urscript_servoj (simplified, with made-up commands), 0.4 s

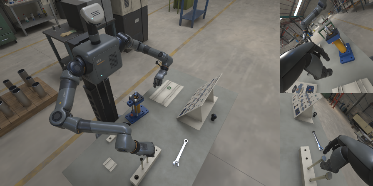R joints 37 59 -41 92 83 -50 -20, 637 -240 974, 3 6 -100, 68 73 6, 14, tips 17 25 123, 25 67 124, 6 44 75, -13 40 66. L joints -22 53 11 128 102 -75 -65, 360 256 976, 5 -27 -96, -15 95 -27, 14, tips 16 -25 123, 25 -67 125, 6 -44 75, -13 -40 67. Torso joints 758. Base. Camera 884 -540 1839, -48 53 -70, 78 63 -6
right: servoj([0.6507, 1.0382, -0.7197, 1.6084, 1.4412, -0.8673, -0.3563])
right: rq_move(217)
right: set_thumb([0.017, 0.025, 0.123])
right: set_index([0.025, 0.067, 0.124])
right: set_middle([0.006, 0.044, 0.075])
right: set_ring([-0.013, 0.040, 0.066])
left: servoj([-0.3844, 0.9164, 0.1864, 2.2379, 1.7794, -1.3161, -1.1358])
left: rq_move(219)
left: set_thumb([0.016, -0.025, 0.123])
left: set_index([0.025, -0.067, 0.125])
left: set_middle([0.006, -0.044, 0.075])
left: set_ring([-0.013, -0.040, 0.067])
set_torso([0.758])
set_base([0.000, 0.000, 0.0000])

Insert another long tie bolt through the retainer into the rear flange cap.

right: servoj([0.6490, 1.0337, -0.7217, 1.6025, 1.4398, -0.8638, -0.3611])
right: rq_move(227)
right: set_thumb([0.017, 0.030, 0.123])
right: set_index([0.025, 0.064, 0.124])
right: set_middle([0.006, 0.044, 0.074])
left: rq_move(218)
left: set_index([0.026, -0.067, 0.124])
left: set_ring([-0.013, -0.040, 0.066])
set_base([0.000, 0.000, 0.0002])
